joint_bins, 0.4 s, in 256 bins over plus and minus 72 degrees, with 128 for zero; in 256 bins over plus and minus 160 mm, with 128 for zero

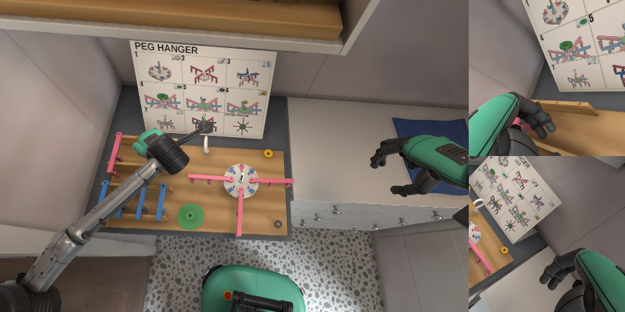R joints 158 35 -133 111 -60 47 -151, 452 -68 348, -1 -1 -100, 87 50 -2, 40, tips 15 19 124, 23 74 125, 7 74 125, -10 41 66, -22 39 60. L joints 64 76 -60 110 47 -91 80, 479 425 149, -4 4 -100, -64 -77 0, 25, tips 15 -27 124, 23 -67 125, 6 -66 126, -10 -40 66, -21 -39 59. Torso joints 322. Base. Camera 256 215 747, 40 2 -92, 18 -98 6

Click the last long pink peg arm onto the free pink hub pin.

128 128 128 128 128 128 128 106 128 128 128 128 128 128 128 128 128 128 128 128 128 128 128 130 118 132 90 121 116 145 66 128 128 128 128 128 128 128 128 128 128 128 128 128 128 128 128 128 128 128
